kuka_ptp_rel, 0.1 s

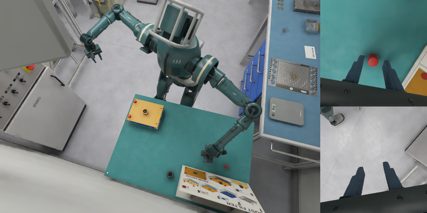R joints 81 104 -85 105 -89 87 -69, 295 -551 171, 0 0 -100, 94 -35 0, 40. L joints 49 83 -72 95 83 -67 -50, 368 497 27, 0 0 -100, 88 47 0, 40. Torso joints 431. Base. Camera 650 416 1251, -29 -29 -91, -62 78 -5

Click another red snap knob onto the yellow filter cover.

L: PTP_REL {A1 0.00, A2 -0.19, A3 -0.01, A4 -0.27, A5 -0.02, A6 0.02, A7 -0.09}
